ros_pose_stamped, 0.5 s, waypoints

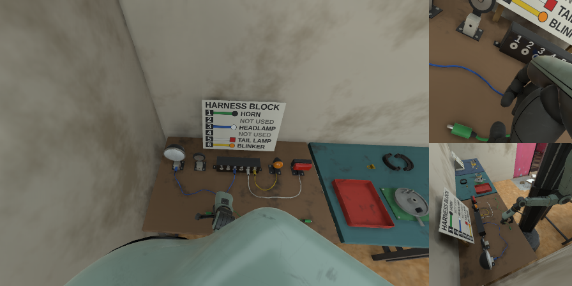R 250 -296 47, 11 6 -99, 43 -90 0, 15, tips 22 32 129, 23 80 131, 8 52 90, -13 48 79. Base. Head -51 52. Camera 77 -59 942, 39 -48 -79, -78 -63 0
pose: {position: {x: 0.2502, y: -0.2962, z: 0.0470}, orientation: {x: -0.973, y: -0.220, z: -0.062, w: 0.015}}
gripper: {position: 0.0148}
thumb: {thumb_x: 0.0221, thumb_y: 0.0325, thumb_z: 0.1286}
index: {index_x: 0.0229, index_y: 0.0804, index_z: 0.1306}
middle: {middle_x: 0.0080, middle_y: 0.0525, middle_z: 0.0895}
ring: {ring_x: -0.0133, ring_y: 0.0482, ring_z: 0.0794}
base: {forward: 0.0000, left: 0.0000, turn_left: 0.000}
head: {pan: -0.891, tilt: 0.906}

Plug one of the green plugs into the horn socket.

pose: {position: {x: 0.2454, y: -0.2596, z: 0.0375}, orientation: {x: -0.951, y: -0.303, z: -0.053, w: 0.015}}
gripper: {position: 0.0147}
thumb: {thumb_x: 0.0222, thumb_y: 0.0318, thumb_z: 0.1283}
index: {index_x: 0.0226, index_y: 0.0802, index_z: 0.1305}
middle: {middle_x: 0.0081, middle_y: 0.0524, middle_z: 0.0891}
ring: {ring_x: -0.0134, ring_y: 0.0482, ring_z: 0.0795}
base: {forward: 0.0002, left: 0.0000, turn_left: 0.000}
